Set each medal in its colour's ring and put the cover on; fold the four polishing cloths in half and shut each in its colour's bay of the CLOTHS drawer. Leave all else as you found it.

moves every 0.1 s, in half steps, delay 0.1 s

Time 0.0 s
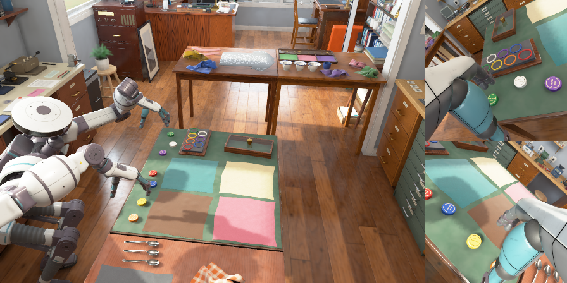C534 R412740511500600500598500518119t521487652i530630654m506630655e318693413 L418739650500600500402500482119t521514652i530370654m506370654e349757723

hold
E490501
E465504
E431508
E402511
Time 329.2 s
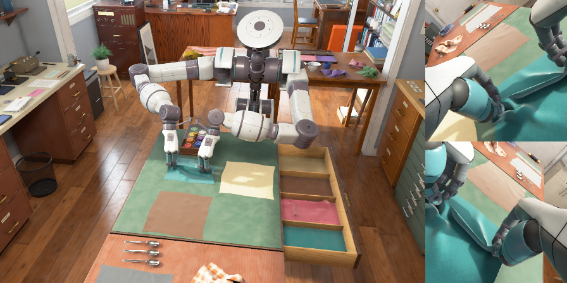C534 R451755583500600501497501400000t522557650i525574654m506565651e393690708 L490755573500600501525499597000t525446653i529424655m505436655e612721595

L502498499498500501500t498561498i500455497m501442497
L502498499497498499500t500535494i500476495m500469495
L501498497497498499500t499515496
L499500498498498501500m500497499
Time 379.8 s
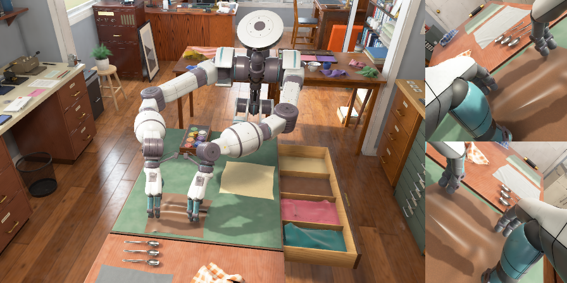C534 R440757510499600500497500400085t521505653i530611654m505611655e420700648 L483756503500600500524500597085t522495654i530390655m505389654e585697594

hold
hold
R499504498 L500506494
R501506496 L498512488
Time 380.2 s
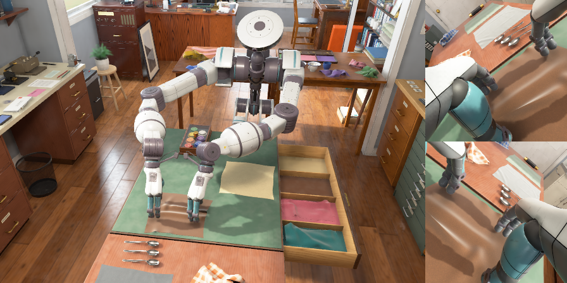C534 R440757510499600500497500400085t521505653i530611654m505611655e420700648 L483757503500600500524500597085t522495654i530390655m505389654e585698594

R502508493 L498514488
R500508494 L497510491498500501500
hold
hold
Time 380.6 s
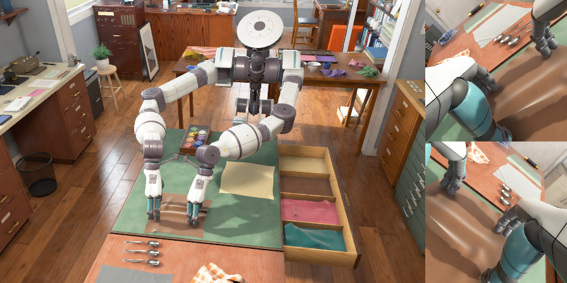C534 R440759509499600501497501400085t521505653i530611654m505611655e421700647 L482759501500600500524500597085t522495654i530390655m505389654e582699595

hold
hold
R502506499 L500506500
R502512499 L500512500
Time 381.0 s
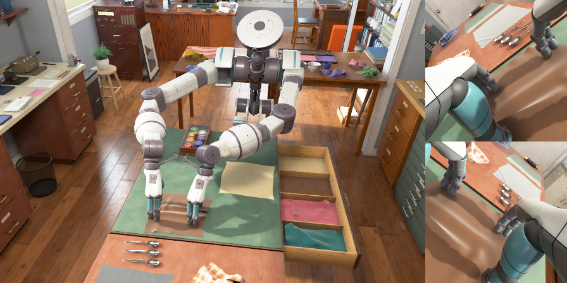C534 R440759509499600500497500400085t521505653i530611654m505611655e421700647 L482759501500600499524501597085t522495654i530390655m505389654e582699595

R502512499 L500514500
R501508497 L500512500
R502506499 L500508500
L500510500
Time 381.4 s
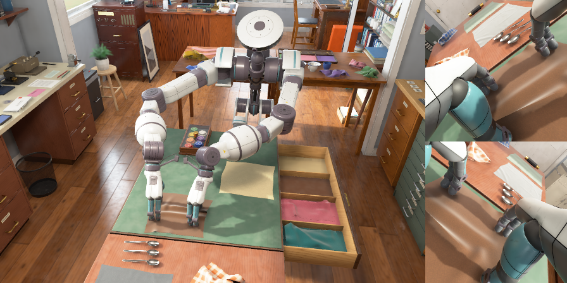C534 R440761509499600500497500400085t521505653i530611654m505611655e422701647 L482761501500600499524501597085t521495654i530390655m505389654e582700595

R500506500m501500500
Lm501501500
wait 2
R500508500t500501500i500499500 L502510499t500497500i500502500m500503501
Rt501511500i500492500m500496500 Lt500489500i500508500m500504500
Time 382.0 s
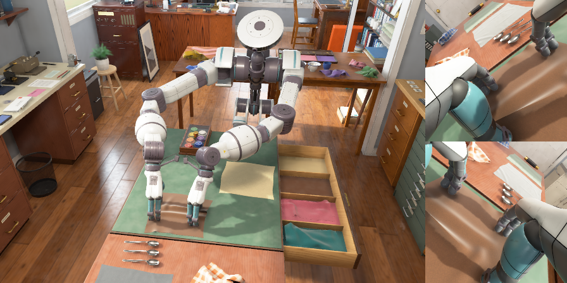C534 R440761509499600500497500400085t521505653i530611654m505611654e421702647 L482761501500600499524501597085t522495653i530390655m506389654e582700596

Rt501525499i500483500m500492500 Lt501474499i499517500m500509500
Rt502538495i499475498m501485499 Lt502460495i499525498m500515498
Rt502535494i499478497m501483498 Lt502461494i499522497m500515498
Rt502521495i500485497m500485498 Lt502473494i500517497m500515498
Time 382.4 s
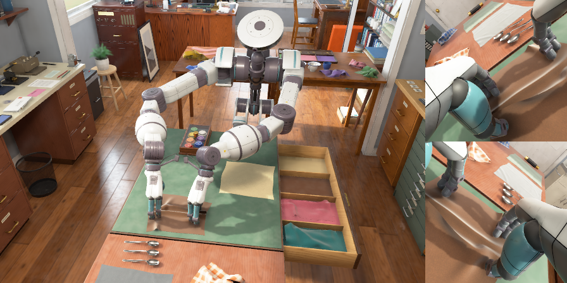C534 R441761509499600500497500400042t522533651i529590654m506601654e421702647 L483761501500600500524500597043t523469652i529411654m506400653e582700596

R500506500t500504500i500493500m500488500 Lt498523503i501486502m500497502
Rt499493503i500500501 L501508502t498533505i501477502m500490502
Rt499490504i500502502 Lt498532504i501470501m500486502
Rm500496500 Lt499508501i501491500m500504500
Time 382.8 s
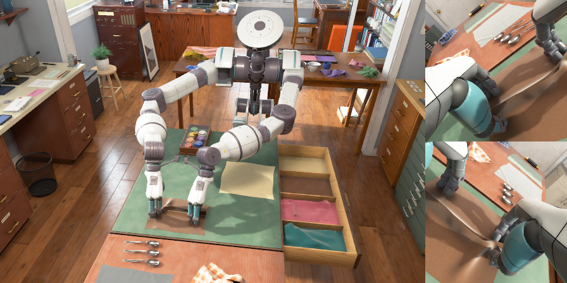C534 R441761509499600500498500400024t523541650i529581653m506590653e421702647 L483761501500600499524501597055t522475653i530399655m506400654e582700595

Rt499491502i500506502m500501501 Lt499506500i500505500m500505500
Rt499483502i500515502m500509501 Lt499509500m500502500
Rt499477501i500521501m500515501 Lt499513500i499502500m500495500
Rt499479501i501521501m500514501 Lt499513500
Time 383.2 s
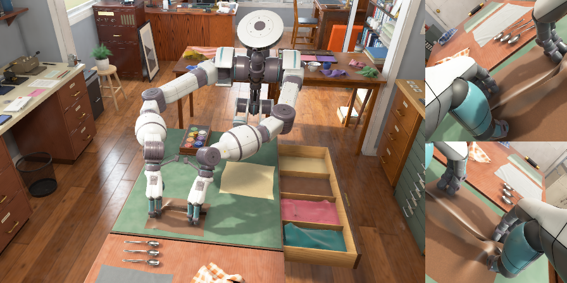C534 R441761509499600500497500400040t522529653i529586654m506593654e421702647 L482761501500600499524501597062t521481653i530397655m506401655e582700596

Rt500484500i501518500m500510500 L500510500t499512500m500495500
Rt500494500i501514500m500507500 Lt500509500i500501500m500496500
Rt500499500m500506500
Rt500502500i500507500 Lt501495500i500502500m500501500
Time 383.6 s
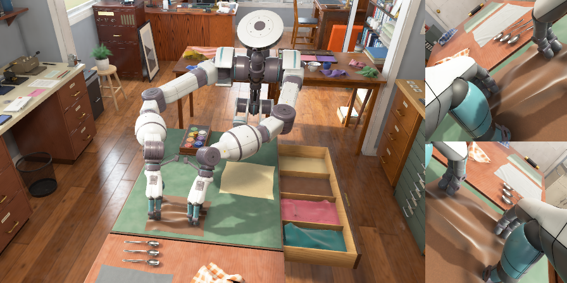C534 R440761509499600500497500400073t521511653i530605654m506604654e421702648 L482761501500600499524501597075t521492653i530396655m506397654e582700596

Lt501485500i500507500m500505500
Rt500504500i500502500 Lt502476498i500512499m500508499
Rt501510500i500494500m500498500 Lt502472498i500515499m500509499
Rt501518499i500488500m500494500 Lt501481498m500508499
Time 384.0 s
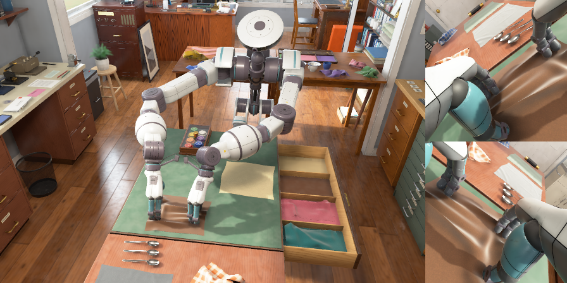C534 R441761509499600500497500400074t521512653i530607654m506606654e421702648 L483761501500600499524501597055t522479653i530404654m506402654e582700596

Rt502524497i500484499m500492499 Lt500493499i500507499m500507500
Rt501518497m500493499 Lt499501500m500506500
R500508500500500500500t500507499i500490499m500493500 Lt499504501i500505500
Rt499499501i500493500 Lt499504501i500504500
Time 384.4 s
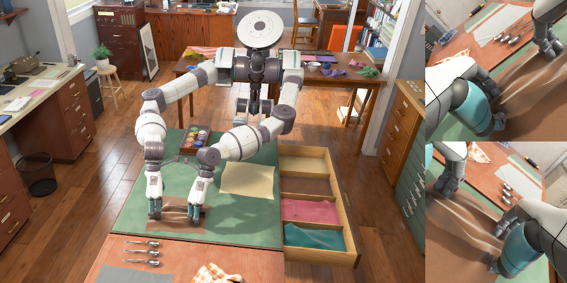C534 R441761509499600500497500400042t523534651i530596654m506597653e421702647 L482761500500600499524501597036t523466651i530408654m506411653e582700595

Rt499496502i500496501 Lt499505501
Rt500496501i500496500m500498500 Lt499504501m500501501
Rt500494501i500499500m500501501 L500510500t499507501i499500500m500498501
Rt500489501i500502500m500504501 Lt499513502i500495501m500492501
Rt499485501i500505500m500506501 Lt499516501i500492500m500488500
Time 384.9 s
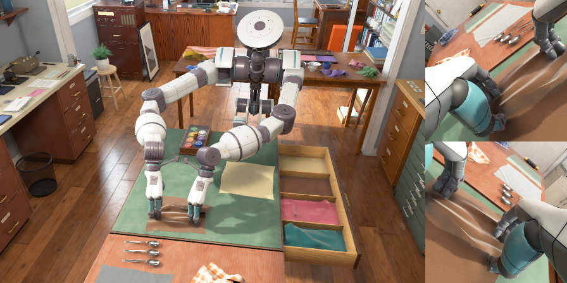C534 R441761509500600499497499400042t522531652i530595654m506593654e421702648 L482761500500600499524501597037t522468652i530409654m506412654e582700595

Rt499485501i500505500m500507500 L500510500t499517501i500491500m500490500
Rt499487500i500505500 Lt500517501i500493500
Rt500489500i500504500 Lt500515501i500498500
Rt500491500i500504500 Lt500515501
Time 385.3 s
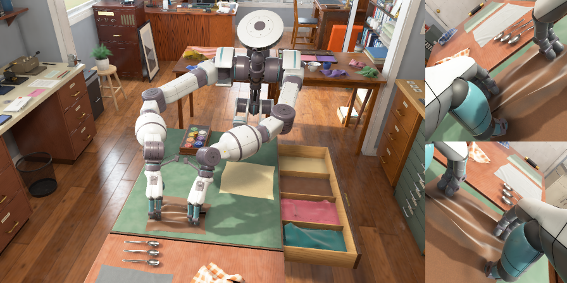C534 R441761509500600500497500400059t521519653i530598654m506600654e421702647 L482761500500600499524501597057t522477652i530400654m506401654e581700596

Rt500495500i500504500 Lt500514500
Ri500504500m500499500
Rt500501500i500500501 Lt500503500i500502500m500501500
Rt500502500m499500500 Lt500495500i500503500
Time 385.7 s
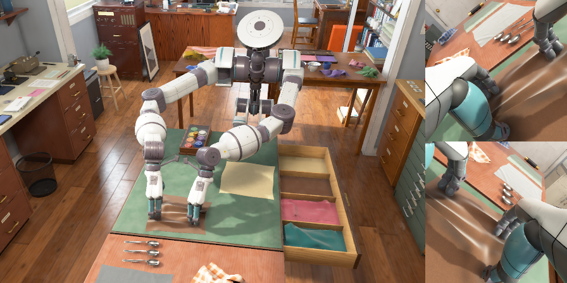C534 R441761509500600500497500400067t521512653i530599654m506601654e421702648 L483761500500600500524500597066t522486653i530400655m506400654e581700596

Rt501516499i500491499m500496499 L498510501t501480498i500511499m500506499
R497508499t502531496i500482497m500491498 Lt502467495i500519497m500510498
Rt503538492i499475495m501487498 Lt503464493i500521496m500512498
Rt502530492i499477495m500487498 Lt502475494i500517497m500510498
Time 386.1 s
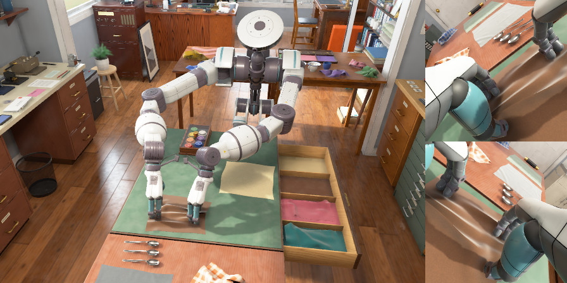C534 R441761509500600499497499400049t522526652i530593654m506597653e421702648 L482761501500600499524500597045t522472652i530409654m506406653e581700596

Rt501514496i500487498m500489499 Lt500492499i500509499m500508500
Rt499499502i500497501m500492500 L499504503t499505503i500501501
Rt498490505i500503502m500496501 Lt498510504i500497502m500504501
Rt499489504i500505502m500499501 Lt499510503i500496502m500501501
